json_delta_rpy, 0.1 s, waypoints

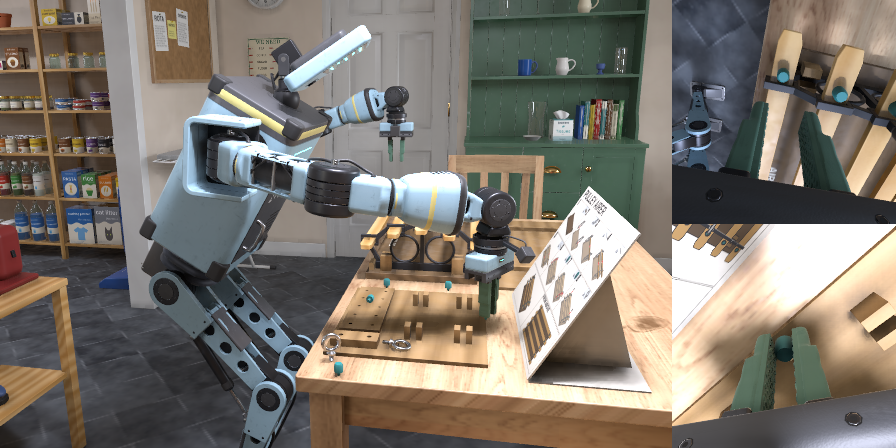R 642 -352 802, 0 0 -100, -51 -86 0, 15. L 351 555 986, 0 0 -100, 100 -1 0, 26. Base. Camera 595 -1508 1250, -21 95 -23, 98 21 -2

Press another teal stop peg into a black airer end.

{"right": {"position": {"x": -9.0, "y": 114.1, "z": 48.7}, "rotation": {"roll": 0.1, "pitch": 0.1, "yaw": -21.7}, "grip": 0.00}, "left": {"position": {"x": 0.0, "y": 0.1, "z": -0.1}}, "base": {"forward": 0.0, "left": -0.1, "turn_left": -0.1}}
